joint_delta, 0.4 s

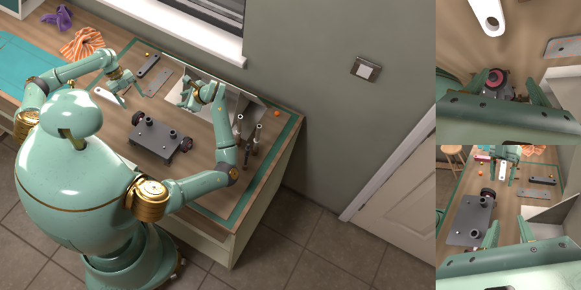R joints 67 25 -39 95 -125 106 91, 528 -45 989, -4 72 -70, 95 25 21, 38. L joints 59 49 -49 101 128 -101 -42, 478 181 878, -12 -57 -81, 92 -36 12, 79. Torso joints 259. Base. Camera -167 -631 2248, 41 25 -88, 52 -85 0

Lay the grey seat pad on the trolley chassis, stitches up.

R503501500496501502497500 L581416459384499377398502 B500500500
